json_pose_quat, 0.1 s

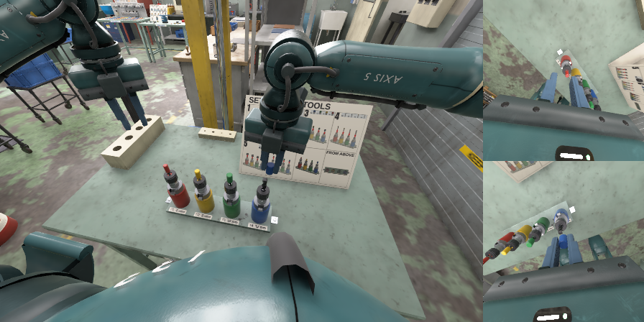R 372 6 1037, 0 0 -100, -17 -99 0, 16. L 389 329 1096, 0 0 -100, 64 -76 0, 25. Base. Head 12 46. Camera 108 17 1316, 68 14 -72, 21 -98 0
{"right": {"position": [0.372, 0.006, 1.037], "rotation": [0.002, 0.996, -0.086, 0.001], "gripper": 0.016}, "left": {"position": [0.389, 0.329, 1.096], "rotation": [0.001, -0.939, -0.343, -0.001], "gripper": 0.025}, "base": [0.000, 0.000, 0.000], "head": [0.208, 0.801]}

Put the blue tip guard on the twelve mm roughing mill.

{"right": {"position": [0.373, 0.013, 1.031], "rotation": [0.001, 0.996, -0.086, 0.002], "gripper": 0.009}, "head": [0.206, 0.800]}
